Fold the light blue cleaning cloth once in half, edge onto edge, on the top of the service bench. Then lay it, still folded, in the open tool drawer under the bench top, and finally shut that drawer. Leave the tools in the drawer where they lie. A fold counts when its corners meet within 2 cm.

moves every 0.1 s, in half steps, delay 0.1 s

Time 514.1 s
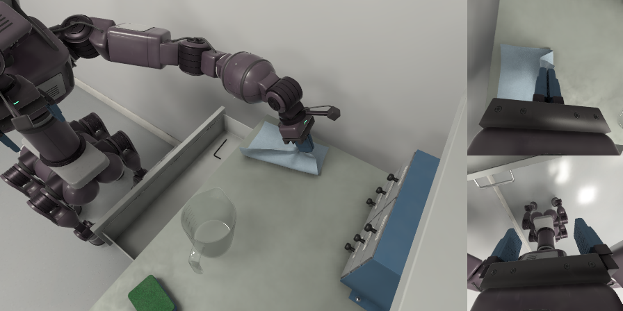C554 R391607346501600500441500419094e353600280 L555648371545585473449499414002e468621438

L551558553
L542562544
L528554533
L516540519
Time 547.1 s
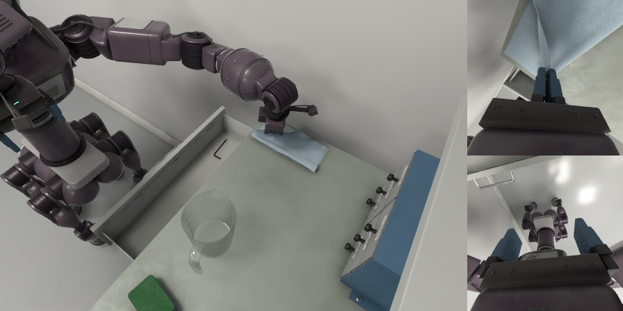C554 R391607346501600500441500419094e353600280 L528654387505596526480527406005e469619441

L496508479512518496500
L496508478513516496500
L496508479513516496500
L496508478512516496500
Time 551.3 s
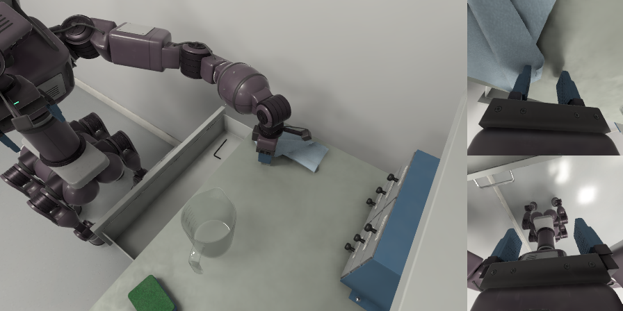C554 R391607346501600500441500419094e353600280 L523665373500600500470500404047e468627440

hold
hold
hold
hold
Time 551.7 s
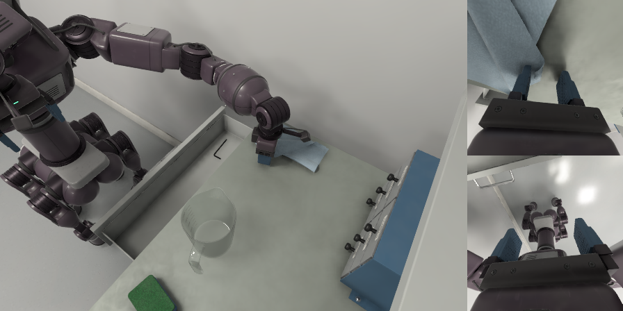C554 R391607346501600500441500419094e353600280 L523665373500600500470500405047e468627440

L503502501
L503502501502500499500
L500504500
L500506500
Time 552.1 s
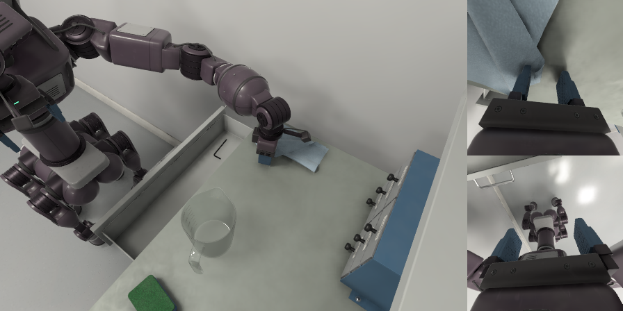C554 R391607346501600500441500419094e353600280 L523666373500600500470501405047e468627439

L501506502
L500504500
L500504500
L500506500
L500500500
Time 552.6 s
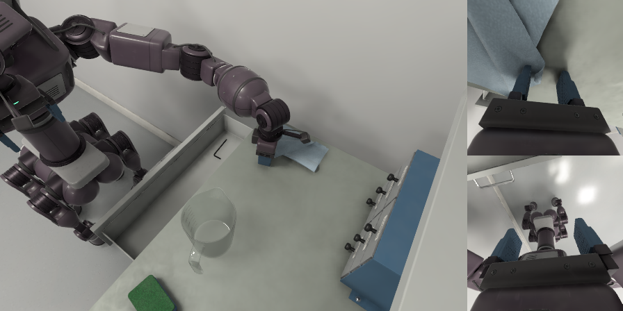C554 R391607346501600500441500419094e353600280 L523666373501600500470501405047e468627439

hold
hold
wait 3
L499500498
L500500496
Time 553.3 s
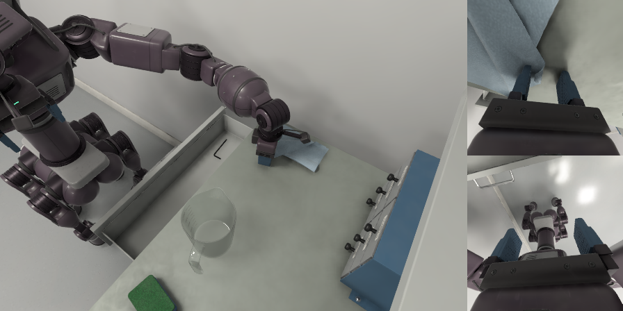C554 R391607346501600500441500419094e353600280 L523666373500600501470501405047e468627439

L499500494
L498498492
L496498493
L496498493
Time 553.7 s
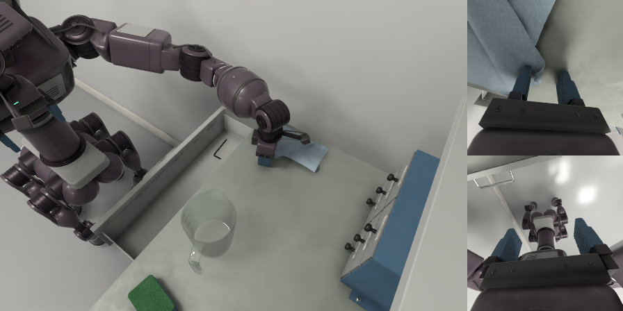C554 R391607346501600500441500419094e353600280 L523666371500600501470501405047e467627438

L499498494
L498496492
L496496493
L496498493
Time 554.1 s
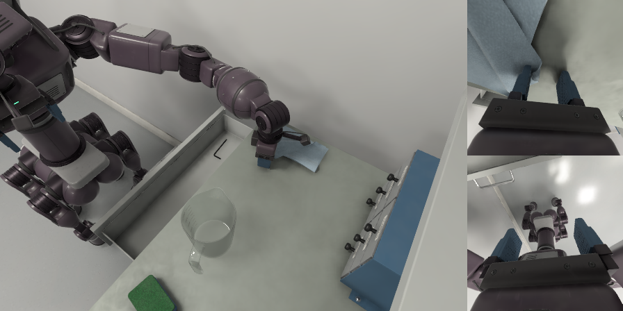C554 R391607346501600500441500419094e353600280 L522665370500600500470501405047e467627437

L498500492
L497500490
hold
hold
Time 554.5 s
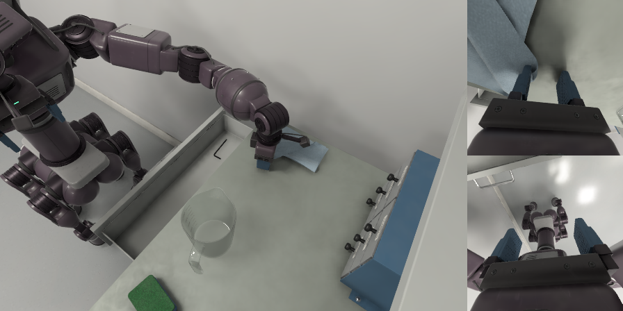C554 R391607346501600500441500419094e353600280 L522665368500600500470501405047e467627435

hold
L500500496
L498498492
L498498492
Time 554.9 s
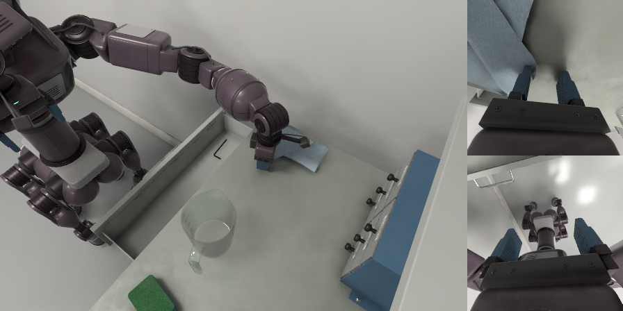C554 R391607346501600500441500419094e353600280 L522665367500600500470501405047e467627434

L498498492
L497500490
L496500488
L497502490
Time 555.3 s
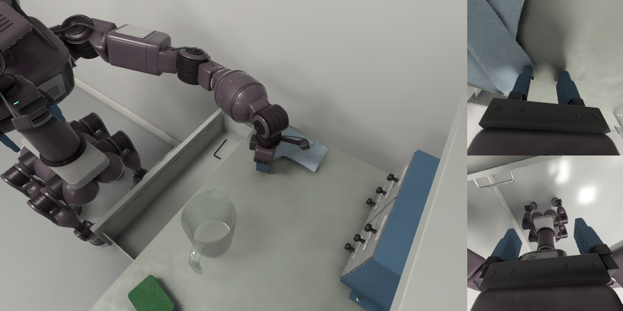C554 R391607346501600500441500419094e353600280 L521665365500600501470501405047e466626432

L496502493
L497502495
hold
hold
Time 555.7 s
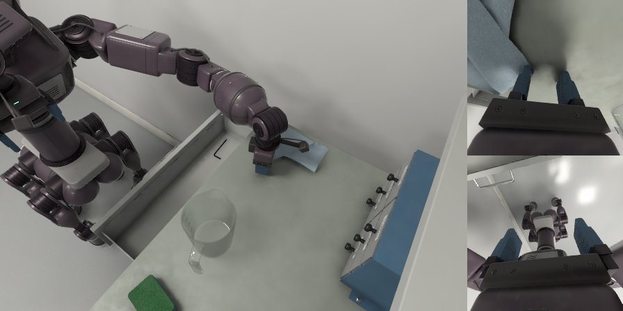C554 R391607346501600500441500419094e353600280 L521665364500600500470501405047e466626431

hold
L500500504
L501500506
L503504505
L501506502
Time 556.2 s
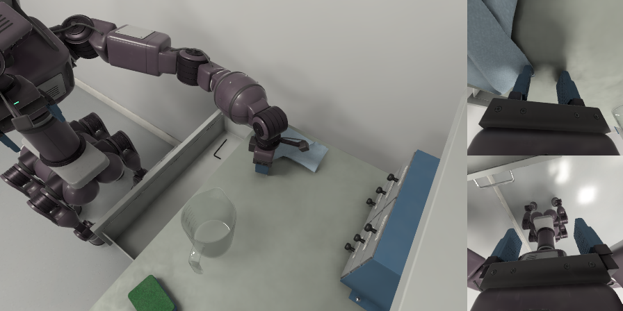C554 R391607346501600500441500419094e353600280 L521666365500600500470501405047e466627432

hold
hold
L499500498
L497500495
L498500492
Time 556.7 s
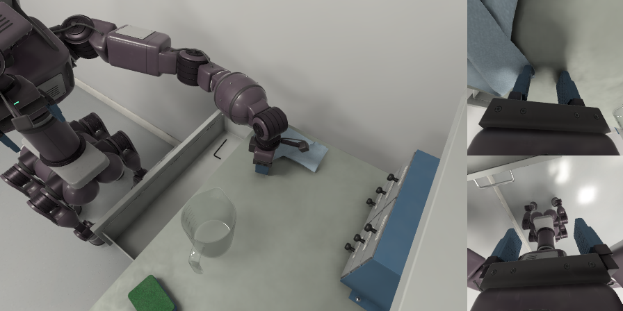C554 R391607346501600500441500419094e353600280 L521666365500600500470501405047e466627432

L498498492
L498498492
L498498492
L496498493
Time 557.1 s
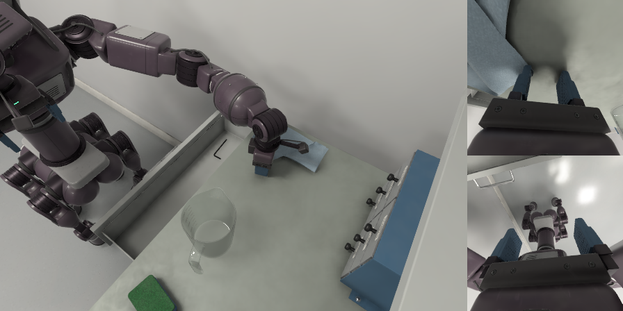C554 R391607346501600500441500419094e353600280 L520666363500600500470501405047e466627430

L496498493
L498498492
L498500492
hold
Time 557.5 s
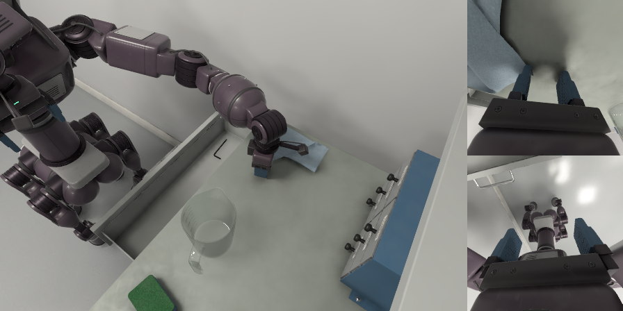C554 R391607346501600500441500419094e353600280 L520665361500600500470501405047e465626428

hold
hold
L502492513503500501490
L505486524506500499482
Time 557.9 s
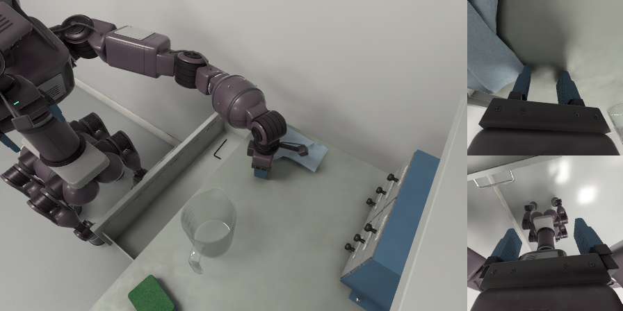C554 R391607346501600500441500419094e353600280 L520665362500600501470501405047e465626429

L507492528505498497500
L505506520504498498500
L504510512504500500500
hold
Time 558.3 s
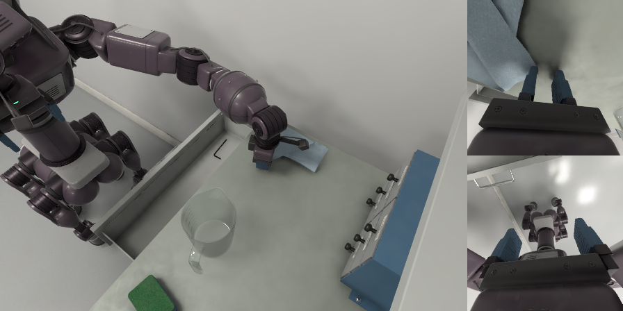C554 R391607346500600500441500419094e353600280 L521665366501600505471505405029e466626432

L500498500500500500500
hold
hold
hold
